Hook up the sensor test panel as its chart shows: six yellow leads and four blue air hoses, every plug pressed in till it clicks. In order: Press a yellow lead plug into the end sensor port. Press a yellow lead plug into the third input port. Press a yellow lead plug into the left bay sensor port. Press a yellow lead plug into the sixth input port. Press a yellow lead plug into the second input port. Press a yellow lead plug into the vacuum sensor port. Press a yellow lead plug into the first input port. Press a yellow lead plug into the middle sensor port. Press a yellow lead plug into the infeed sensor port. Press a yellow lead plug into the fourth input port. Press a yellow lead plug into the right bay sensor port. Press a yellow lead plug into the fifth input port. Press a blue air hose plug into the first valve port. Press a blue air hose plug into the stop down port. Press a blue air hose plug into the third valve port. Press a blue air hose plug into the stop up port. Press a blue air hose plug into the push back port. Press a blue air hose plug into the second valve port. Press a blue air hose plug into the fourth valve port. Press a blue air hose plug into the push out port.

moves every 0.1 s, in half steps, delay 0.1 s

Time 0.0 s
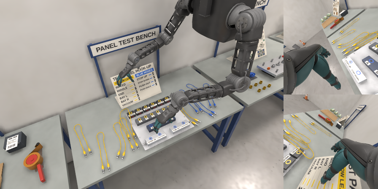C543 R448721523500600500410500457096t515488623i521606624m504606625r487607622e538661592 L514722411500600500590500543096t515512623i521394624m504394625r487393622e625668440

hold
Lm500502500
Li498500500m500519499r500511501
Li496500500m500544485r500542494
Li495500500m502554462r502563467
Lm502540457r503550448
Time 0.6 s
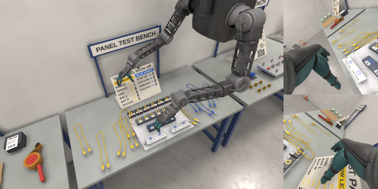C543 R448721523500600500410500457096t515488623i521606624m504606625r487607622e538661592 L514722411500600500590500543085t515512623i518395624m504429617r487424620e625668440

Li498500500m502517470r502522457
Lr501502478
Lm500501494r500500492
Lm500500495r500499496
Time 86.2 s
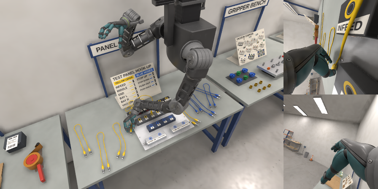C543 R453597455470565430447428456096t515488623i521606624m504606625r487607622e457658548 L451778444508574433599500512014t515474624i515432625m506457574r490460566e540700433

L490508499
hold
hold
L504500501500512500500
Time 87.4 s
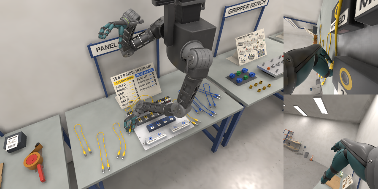C543 R453597455470565430447428456096t515488623i521606624m504606625r487607622e457658548 L451778445494574433600500491014t515474624i515432625m506457574r490460566e543700425

hold
Lt500495500i500505500
Lt500496500i500505500
Lt500496500i500505500
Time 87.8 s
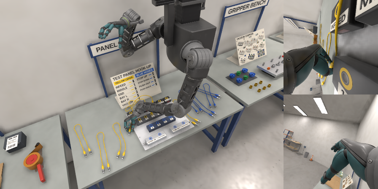C543 R453597455470565430447428456096t515488623i521606624m504606625r487607622e457658548 L451778445494574433600500491007t515469624i515437625m506457574r490460566e543700425

Lt500496500i500505500
Lt500498499i500503499
L500502500t501491497i502509497m500500498r500500498
Lt502485495i503514495m500500497r500500497
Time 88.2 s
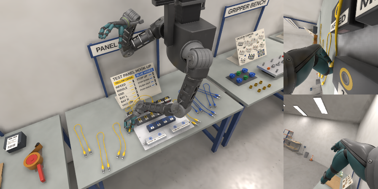C543 R453597455470565430447428456096t515488623i521606624m504606625r487607622e457658548 L451778445494574433600500491003t515467624i516440625m506457574r490460566e543700425

L500502500t502483494i503516494m500500497
Li502516494m500500497r500500497
Lm500500497r500500497
Lm500500497
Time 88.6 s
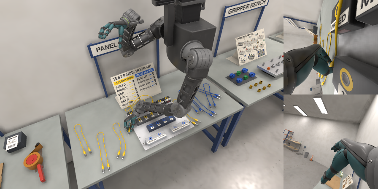C543 R453597455470565430447428456096t515488623i521606624m504606625r487607622e457658548 L451778445494574433600500491002t515465624i516441625m506456570r490460562e543700425

Li503516494m500500497r500499497
hold
L502492501t502480493i504520492m500500497r500499497
L502470501t502479492i504521491m500500497
L507444504504504501500i503522491m500500497r500499498
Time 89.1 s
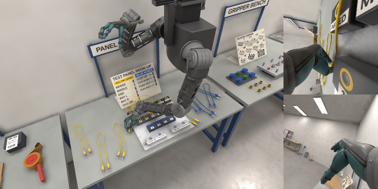C543 R453597455470565430447428456096t515488623i521606624m504606625r487607622e457658548 L451778445494574433600500491002t515465624i517441625m506456567r490459558e543700425

L519426506511510499500t501485495i499516494m500499497
L533416510520516496500t503489496i496513495r500499499
L542414518524522494500t503493498i498506497m500499499r500499499
L546418524527524494500t504490497i501509496e545484430
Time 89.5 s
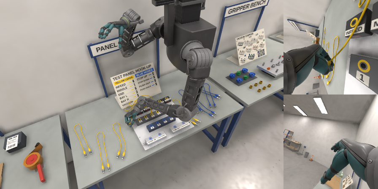C543 R453597455470565430447428456096t515488623i521606624m504606625r487607622e457658548 L455763447490580440599500484000t513458622i518449623m506455563r490458556e552700416

L546426524528522492500t505487495i502511495e535478435
L544432523529522491500t505485494i502514494e530476441
L543438521528522490500
L545444521529522488500i502515493
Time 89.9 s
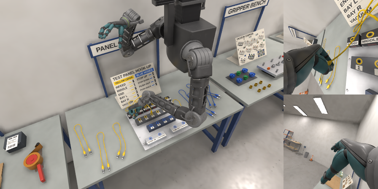C543 R453597455470565430447428456096t515488623i521606624m504606625r487607622e457658548 L464747453486591460594500467000t512457621i518449623m506455563r490457556e561696402

L544450523529522485500t506485494
L546458524529520485500
L550468525527518484500t506484494
L557478526529518482500i503515493
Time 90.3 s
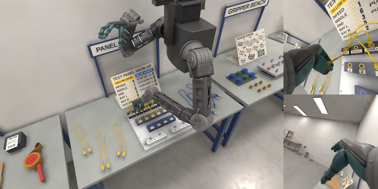C543 R453597455470565430447428456096t515488623i521606624m504606625r487607622e457658548 L474736459490598482588500452000t511457622i517450623m506455563r490457556e565690391

L559482530530518481500
L559490533528518480500
L560498534527516478500i503516492
L563502537527516478500
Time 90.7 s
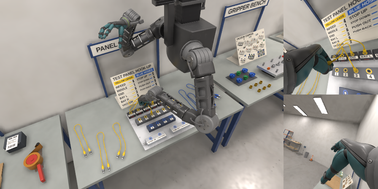C543 R453597455470565430447428456096t515488623i521606624m504606625r487607622e457658548 L487732466502600503580500441000t511457622i517450623m506455563r490457556e568685384

L565502538528516477500
L566502539527514476500t506486495i502514494
L568502541525512474500t506484493i502516492
L571504543525512474500t506490496i501511495
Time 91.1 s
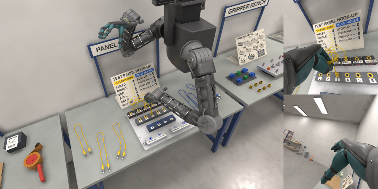C543 R453597455470565430447428456096t515488623i521606624m504606625r487607622e457658548 L502732475520596521573500432000t511457622i518450623m506455563r490457556e570682381

L574502546525510474500t506496499i501505498
L578508547526508473500
L581518550526508473500t504494499
L574540546522508474500
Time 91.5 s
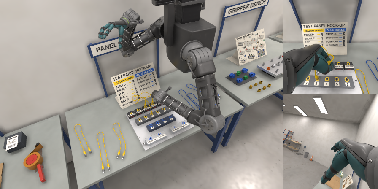C543 R453597455470565430447428456096t515488623i521606624m504606625r487607622e457658548 L521734487542582538567500426000t513459623i517449624m506455563r490457556e574682382

L561568537521506476500
L541586523516502482500
L522588511508500491500t504492497i501507497
L509578505t504490496i501509496
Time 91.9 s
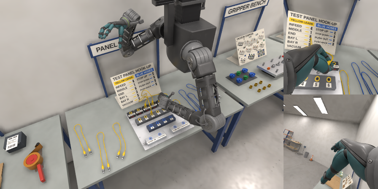C543 R453597455470565430447428456096t515488623i521606624m504606625r487607622e457658548 L533746494555570546565500424000t512458623i517449624m506455563r490457556e575686386

L503566503t504488495i501511495
L500548500t504486495i502513495
L500526500t504492498i501507498
Lt504495498i501505498
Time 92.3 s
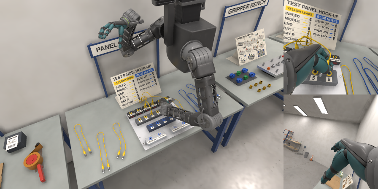C543 R453597455470565430447428456096t515488623i521606624m504606625r487607622e457658548 L534760495555569547565500424000t511457623i517449624m506455563r490457556e574690392

L500502497t505494498i501506498
hold
L500500500t504493498
hold
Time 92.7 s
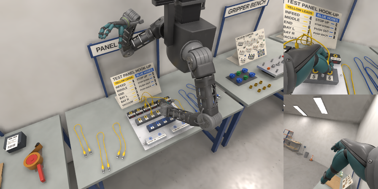C543 R453597455470565430447428456096t515488623i521606624m504606625r487607622e457658548 L534761494555569547565500424000t512458623i517449624m506455563r490457556e574690392

L498488499
L495468490
L492446479499500502500
L488430471495500506500t504491497i501507497
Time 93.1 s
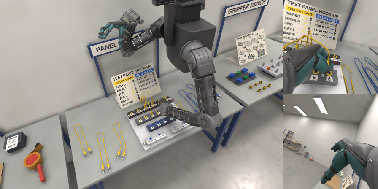C543 R453597455470565430447428456096t515488623i521606624m504606625r487607622e457658548 L534758494555569547565500424000t512458623i517449624m506455563r490457556e574689390

L479428463491498511500t504489497i501510496
L466436454487496515500t504487496i502512495
L451454447484494518500t505485494i503514494
L444474443482494521500t505482493i503516493
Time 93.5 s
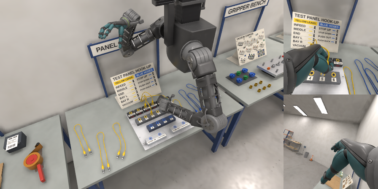C543 R453597455470565430447428456096t515488623i521606624m504606625r487607622e457658548 L527742484547577542567500425000t511458623i517450624m506455563r490457556e575679379

L439490442480494523500t506481492i502518491
L439498442477492523500i499516491
L438502443476492524500t506488495i501512494
L437504442475492526500t507489496i502511495
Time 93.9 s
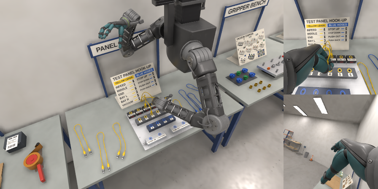C543 R453597455470565430447428456096t515488623i521606624m504606625r487607622e457658548 L513741471531590531571500429000t509456622i517451624m506455562r490457556e574675375

L437504442474492527500
L438504443472492526500t507488496
L440504445472492526500t507486495i502513494
L440502445472492526500t507484494i503515493
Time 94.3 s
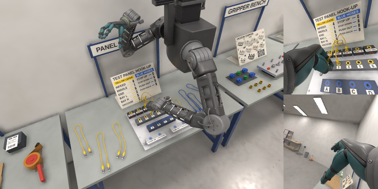C543 R453597455470565430447428456096t515488623i521606624m504606625r487607622e457658548 L501742459514598516574500433000t510457623i517451624m506455562r490457556e574674374

L440508445472492523500t507482492i502517491
L438522446473492522500t507485494i501515493
L443540453473492522500t508483493i502516492
L456560465474492520500
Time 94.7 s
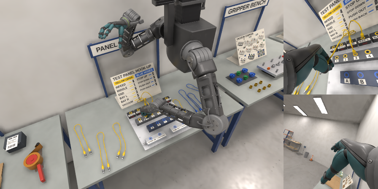C543 R453597455470565430447428456096t515488623i521606624m504606625r487607622e457658548 L487745447497600496578500438000t509455622i518452624m506455562r490457556e573676375

L471578475476494519500
L483588486478494516500i502516492
L491586492483496514500
L495578496489498509500
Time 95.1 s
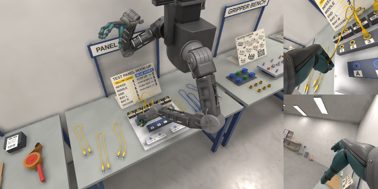C543 R453597455470565430447428456096t515488623i521606624m504606625r487607622e457658548 L479760440484596478581500442000t509455622i518453624m506455562r490457556e575685385

L498562496493498505500
L498544496
L500530497t508486494i502513493
L500514497t508490497i501509496
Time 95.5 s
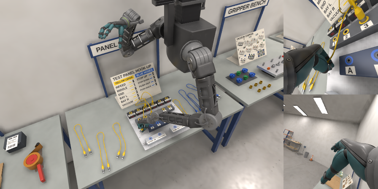C543 R453597455470565430447428456096t515488623i521606624m504606625r487607622e457658548 L478773439480594472582500443000t509455622i518453623m506455562r490457556e576690393

hold
Lt508489496
Lt507491497i500508497
Lt505495499i499505498
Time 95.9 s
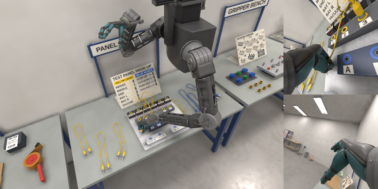C543 R453597455470565430447428456096t515488623i521606624m504606625r487607622e457658548 L478775438480594472582500443000t510455622i519452624m506455563r490457556e576690394

Lt503498500i500502499
L500502500t501500500i501500500
Lt501501500i501498500
L500502500t501504500i501496500
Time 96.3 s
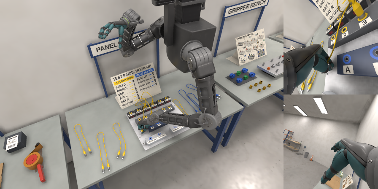C543 R453597455470565430447428456096t515488623i521606624m504606625r487607622e457658548 L478775438480594472582500443000t509457623i519452624m506455563r490457556e576690394

Lt503513501i499484501m500501504r500501503
Lt504516501i498478501m500501506r500502506
Lt505513501i498476501m500500506r501503507
Li496481500m500500506r500501506
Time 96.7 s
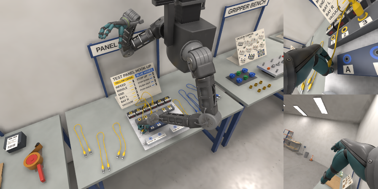C543 R453597455470565430447428456096t515488623i521606624m504606625r487607622e457658548 L478775438480594472582500443005t511468624i518440624m506456566r490458559e575690394

Li496488500m500501505r500500504
Li496494500m500501504
Lt501501501i499504501r500500502
L500498500i501509501
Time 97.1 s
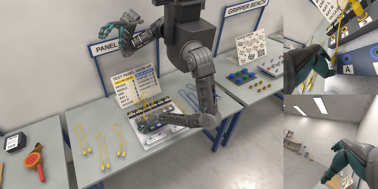C543 R453597455470565430447428456096t515488623i521606624m504606625r487607622e457658548 L478775438480594472582500443021t514474624i513421624m506457573r490459565e575690394

L500484500t502501501i502509501
L500466500t501501500
L498450499
L498444499
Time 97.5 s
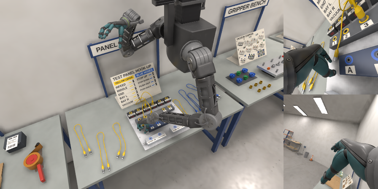C543 R453597455470565430447428456096t515488623i521606624m504606625r487607622e457658548 L478770438480594472582500443017t515475625i515430626m507457574r490460566e576689391

L500460500m500500501
L500484500
hold
hold
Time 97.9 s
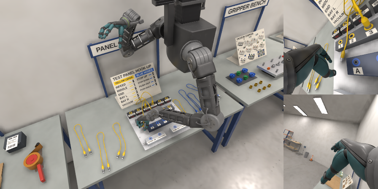C543 R453597455470565430447428456096t515488623i521606624m504606625r487607622e457658548 L478763438480594472582500443017t515476625i515430626m507457574r490460566e577687389

L498496517501490498500t500497500i500504500
L498494536504478498500t500494499i500506499m500500499r500500499
L499494544505470497500t500495500i500505500m500499500r500501500
L500494540505468497500t500494499i500506499m500500499r500500499
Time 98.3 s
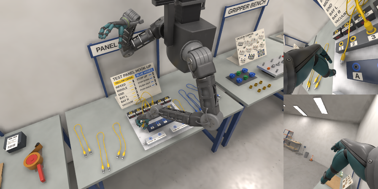C543 R453597455470565430447428456096t515488623i521606624m504606625r487607622e457658548 L477763442483594472586500449013t515473624i515434626m507457574r490460566e578690394

L498504538504468498500t500499500i500501500m500500501r500500501
L500516537504472498500
L500526524503482500500
L500526506
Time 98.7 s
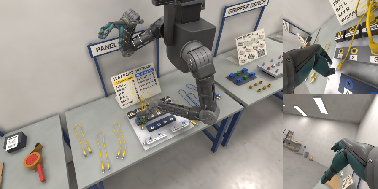C543 R453597455470565430447428456096t515488623i521606624m504606625r487607622e457658548 L478764450492596473595500470007t515469624i516437625m507457574r490460566e580697409

L500518497r500500499
hold
L499500502
hold
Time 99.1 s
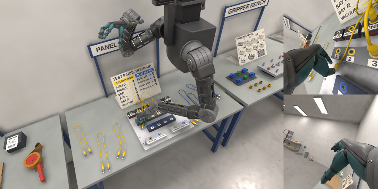C543 R453597455470565430447428456096t515488623i521606624m504606625r487607622e457658548 L478768451492596473596500473008t515470624i516437625m507457575r490460566e580698412

L500500500
L500506500497502500500
L502510501
L502512501496502502500
L502514501
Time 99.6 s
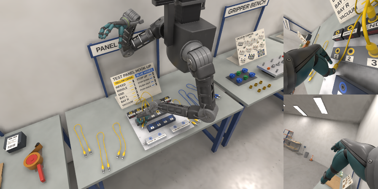C543 R453597455470565430447428456096t515488623i521606624m504606625r487607622e457658548 L478769451492595472596500472008t515470624i516437625m507457575r490460566e580698413

L502514501
L500512500
L498510499
L498510499
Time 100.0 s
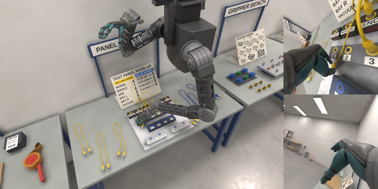C543 R453597455470565430447428456096t515488623i521606624m504606625r487607622e457658548 L478772451491595470596500472008t515470624i516437625m507457575r490460566e580698413

L499508502
hold
hold
Lt500497500i500502500
